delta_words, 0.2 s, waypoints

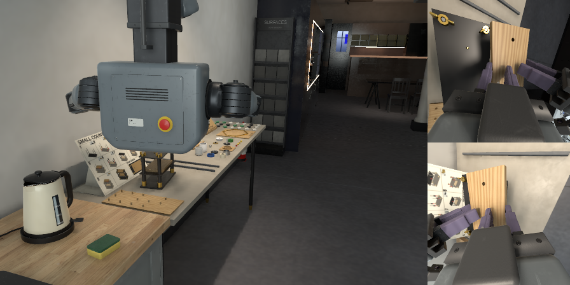R -150 455 1750, -39 84 38, 92 40 5, 30. L -232 454 1756, 48 83 28, 87 -41 -26, 30. Base. Camera 690, 0 26 96, 100 -2 0

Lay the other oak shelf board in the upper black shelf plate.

R left 50 up 6 near 6 cw 1 tipleft 2 close 3 L left 34 up 4 near 5 cw 3 tipright 2 close 3 B500500500
